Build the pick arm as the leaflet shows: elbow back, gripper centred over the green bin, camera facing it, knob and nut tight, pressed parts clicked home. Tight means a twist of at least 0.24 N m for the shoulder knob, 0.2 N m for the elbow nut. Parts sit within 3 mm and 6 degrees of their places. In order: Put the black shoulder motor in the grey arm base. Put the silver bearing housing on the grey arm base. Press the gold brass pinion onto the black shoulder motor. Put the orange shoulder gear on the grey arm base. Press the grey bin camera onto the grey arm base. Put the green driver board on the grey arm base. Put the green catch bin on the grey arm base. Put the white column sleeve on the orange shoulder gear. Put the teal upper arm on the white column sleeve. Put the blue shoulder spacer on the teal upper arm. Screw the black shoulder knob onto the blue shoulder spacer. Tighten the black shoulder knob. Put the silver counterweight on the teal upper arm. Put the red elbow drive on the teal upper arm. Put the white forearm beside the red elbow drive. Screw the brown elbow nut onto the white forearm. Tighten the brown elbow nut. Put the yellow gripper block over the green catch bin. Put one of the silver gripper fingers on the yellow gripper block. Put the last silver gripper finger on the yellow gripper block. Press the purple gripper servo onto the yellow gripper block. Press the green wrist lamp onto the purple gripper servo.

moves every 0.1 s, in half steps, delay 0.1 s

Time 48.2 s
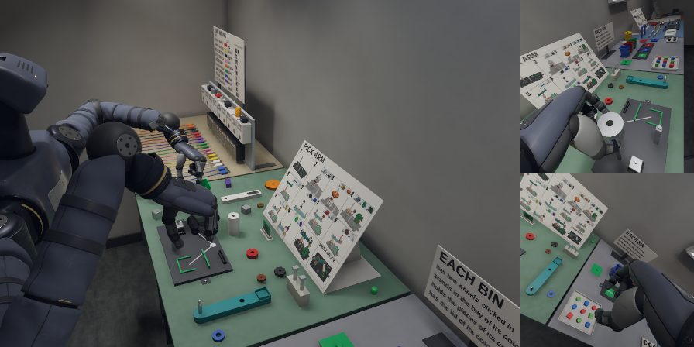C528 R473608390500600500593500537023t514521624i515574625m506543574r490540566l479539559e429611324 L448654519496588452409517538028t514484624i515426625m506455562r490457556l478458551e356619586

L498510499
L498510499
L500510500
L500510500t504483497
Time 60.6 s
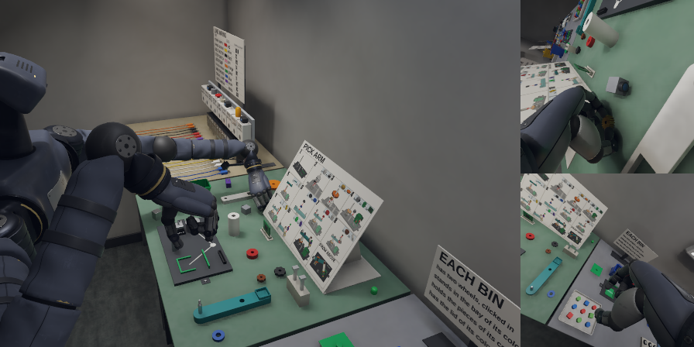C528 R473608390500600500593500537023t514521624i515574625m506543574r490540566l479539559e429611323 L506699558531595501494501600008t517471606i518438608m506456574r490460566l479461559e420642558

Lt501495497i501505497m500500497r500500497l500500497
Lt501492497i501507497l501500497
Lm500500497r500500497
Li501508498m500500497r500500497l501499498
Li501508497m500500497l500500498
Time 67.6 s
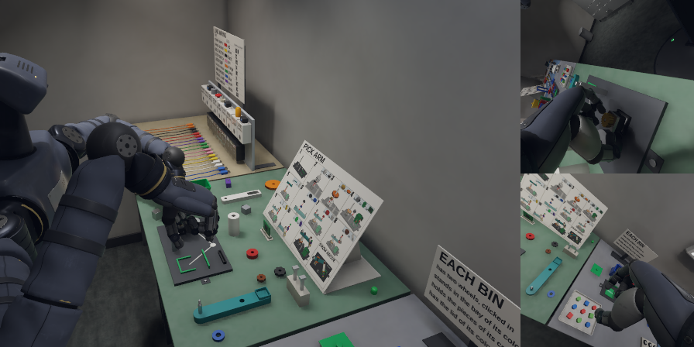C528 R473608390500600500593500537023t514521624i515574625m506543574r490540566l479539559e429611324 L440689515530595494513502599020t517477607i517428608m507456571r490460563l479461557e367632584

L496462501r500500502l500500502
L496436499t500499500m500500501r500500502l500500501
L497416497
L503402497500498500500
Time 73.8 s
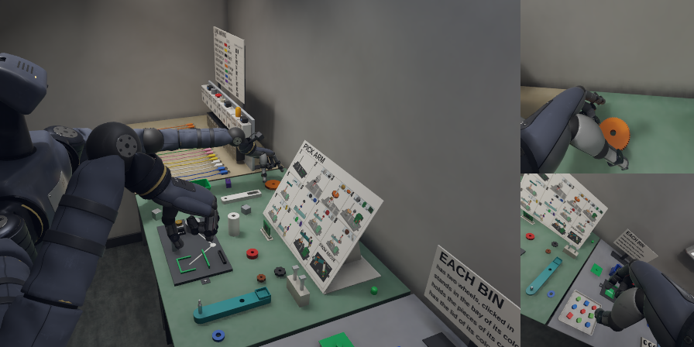C528 R473608390500600500593500537023t514521624i515574625m506543574r490540566l479539559e429611324 L516688598536588470437500422064t515509624i515402626m506456574r490460566l479461559e406640570

L500548500t500495500i500501499
L502538500
hold
L500502500
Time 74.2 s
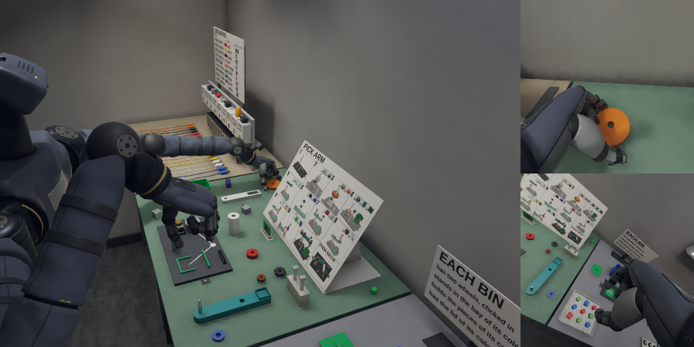C528 R473608390500600500593500537023t514521624i515574625m506543574r490540566l479539559e429611324 L516696598537588470437500422058t516504624i516407627m506456574r490460566l479461559e407643568

hold
Lt499498500i499494498
Lt499488501i499501500m500500499r500500499l500500499
Lt500479501i500510501m500500497r500500497l501500497
Lt500479501i500512501
Lt499486500i500507500m500500497r500500497
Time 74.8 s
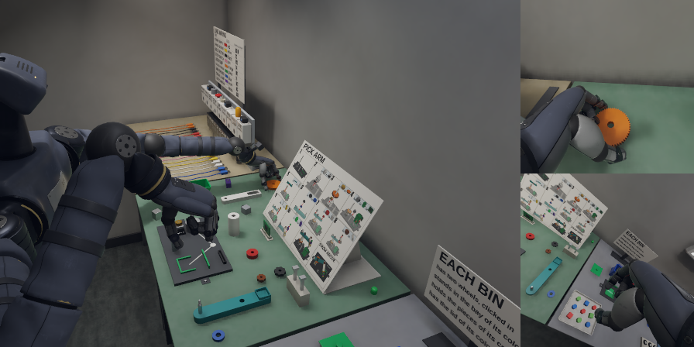C528 R473608390500600500593500537023t514521624i515574625m506543574r490540566l479539559e429611324 L516695598537588470437500422043t517493625i515414628m507456572r490460564l479461557e407643568

Lt499493500i500501499m500500497r500500497l501499497
Li500499499m500500497
Lm500500497r500500497
Lm500500497r500500497l500500498
hold
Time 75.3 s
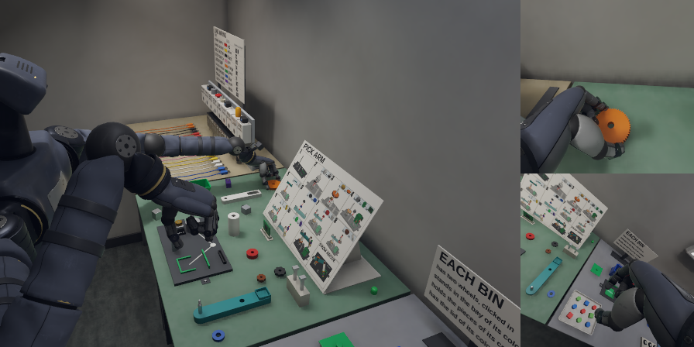C528 R473608390500600500593500537023t514521624i515574625m506543574r490540566l479539559e429611324 L516695598537588470437500422042t517492625i516414628m507456566r490460559l479460553e407643568

Li500500499m500500497r500499497l500499498
hold
hold
Li500500499m500499498r499499499l500499499
hold
hold
Li500500499r500499499l500499500
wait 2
L500492500
L500478500
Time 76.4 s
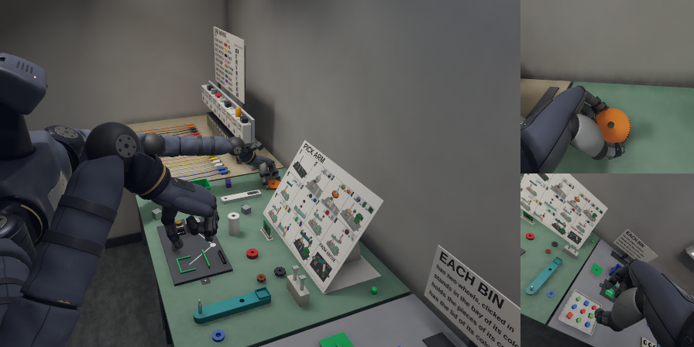C528 R473608390500600500593500537023t514521624i515574625m506543574r490540566l479539559e429611324 L516695598537588470437500422042t517492625i516414628m507455563r490458556l478458551e407643568

L502480501
L500490502
hold
L500498500
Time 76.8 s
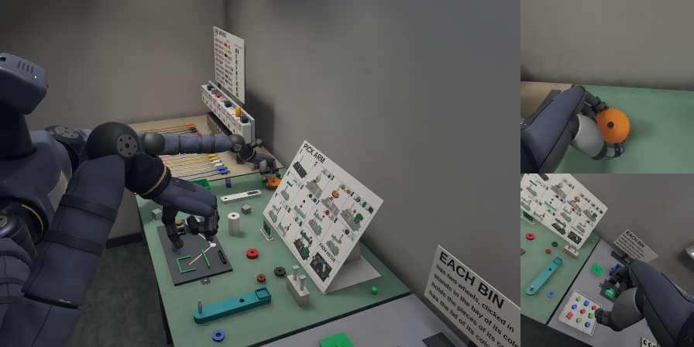C528 R473608390500600500593500537023t514521624i515574625m506543574r490540566l479539559e429611324 L517692598536588470437500422042t516492625i516414628m507455563r490458556l478458551e407642569

hold
R500494500e500494500 L500494500e499490502
R500484500e500484500 L500482500e499480502
R498472500e500472500 L498470500t501494500i499500499r500499500e500472500
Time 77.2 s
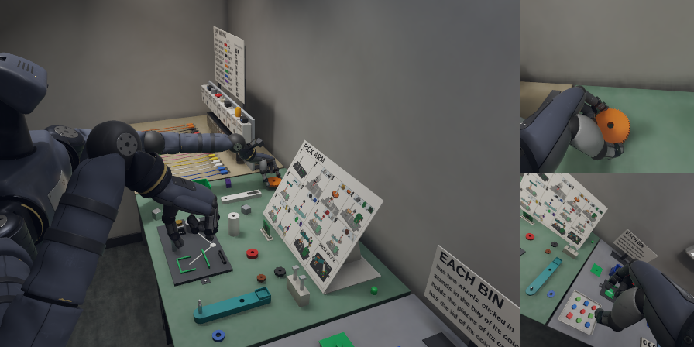C528 R474606390500600500593500537023t514521624i515574625m506543574r490540566l479539559e429610324 L517691598537588470437500422042t516492625i516414628m507455563r490458556l478458551e407640569

R498462499e500462500 L498462500e500462498
R500454498e500456500 L500456498e500456500
R500450500e505456503 L500450498e499456502
R500452500e505456503 L500450500e499456502
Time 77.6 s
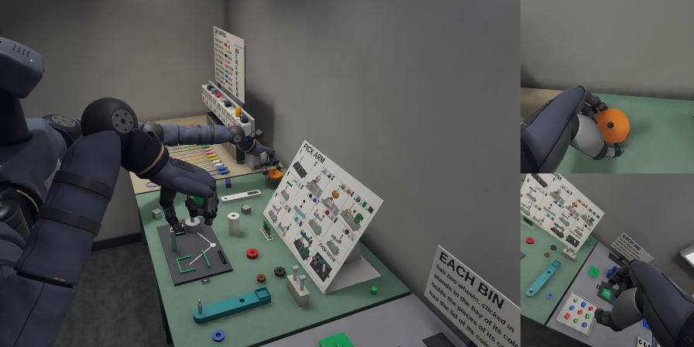C528 R473596390500600500593500537023t514521624i515574625m506543574r490540566l479539559e430601324 L517681598537588470437500422042t516492625i515414628m507455563r490457556l478458551e407631569

R500458500e502458501 L500456502t501494500i500500499e500458500
R500460500e500460500 L500460500i500500499e500460500
R500462500e500462500 L500462498i500500499e500462500
R500464500e498462499 L500464500i500500499e500462500
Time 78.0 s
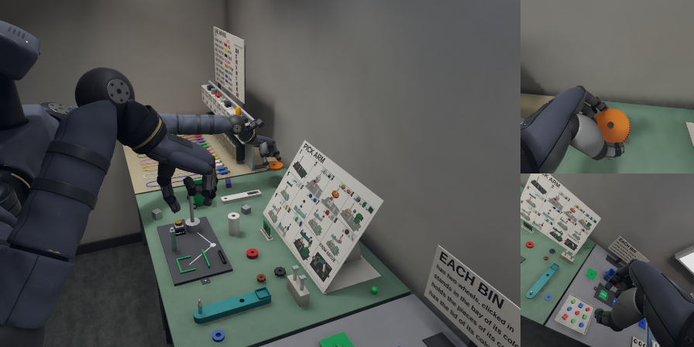C528 R474587390500600500593500537023t514521624i515574625m506543574r490540566l479539559e430592324 L517671598537588470437500422042t517492625i515414628m507455563r490457556l478458551e407622569

R498464500e500464500 L500464500i500500499e500464500
R498464499e500466500 L500464500i500500499e498466500
R500468500e500468500 L500466500i500500499e500468500
R500468500e500468500 L500466500i500500499e500468500
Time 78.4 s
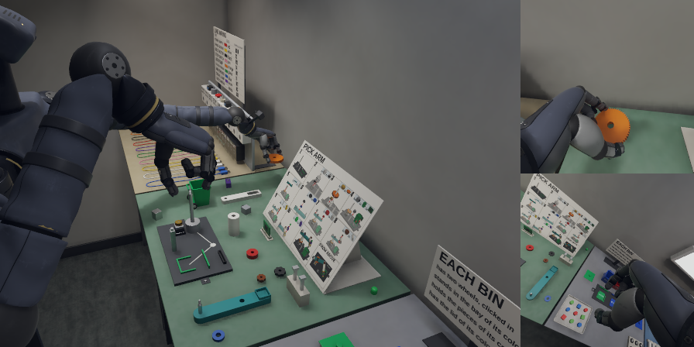C528 R473580390500600500593500537023t514521624i515574625m506543574r490540566l479539559e430584324 L517664598537588470437500422042t517492625i515414628m507455563r490457556l478458551e407614569

R500470500e500468500 L500470498i500500499e500468498
R500462500e500464500 L500464500e500462500
R500462500e500464500 L500462500e500464500
R500468498e500466498 L498466500e498466500
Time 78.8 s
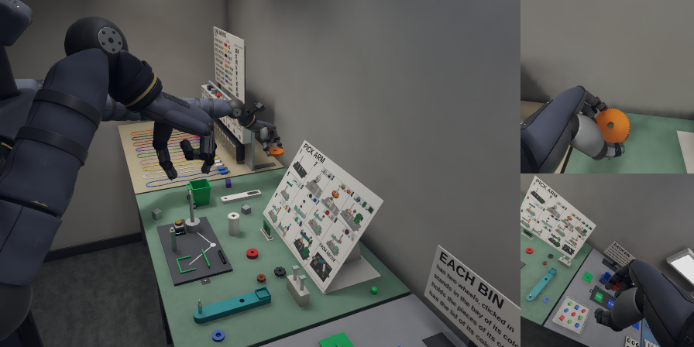C528 R473572390500600500593500537023t514521624i515574625m506543574r490540566l479539559e430576324 L517656598537588470437500422042t517492625i515414628m507455563r490457556l478458551e407607569

R500466500e498464499 L498466499e500464500
R500460500e500460500 L500460500e500460500
R498462500e500462500 L500460500e500462500
R498466499e500464498 L500464500e500464500
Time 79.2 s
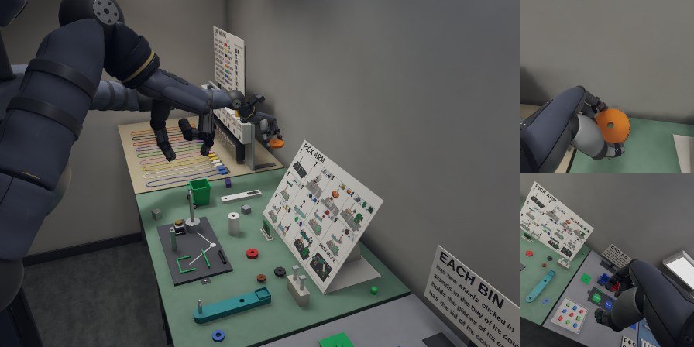C528 R473564390500600500593500537023t514521624i515574625m506543574r490540566l479539559e430568324 L517648598537588470437500422042t517492625i515414628m507455563r490457556l478458551e407598569

R500472500e495466497 L500472500e501466498
R500482500e493474496 L500482500e501474496
hold
Lt500494500
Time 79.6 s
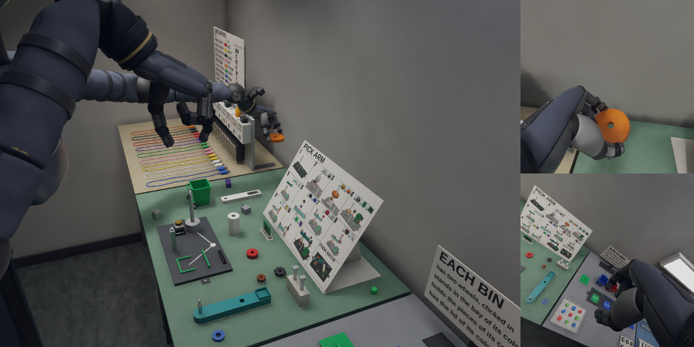C528 R473560390500600500593500537023t514521624i515574625m506543574r490540566l479539559e429563323 L517644598537588470437500422042t517492625i515414628m507455563r490457556l478458551e407593569

R500498500
hold
hold
L484488485500506500500
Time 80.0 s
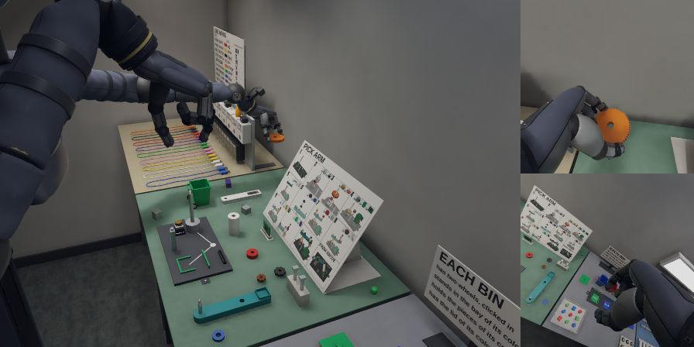C528 R473560390500600500593500537023t514521624i515574625m506543574r490540566l479539559e429563324 L517644598537588470437500422042t516492625i515414628m507455563r490457556l478458551e407593569

L467480467500514500500i501500499
L450486446500520500500
L438498430500526500500
L430506422500532500500i500500499
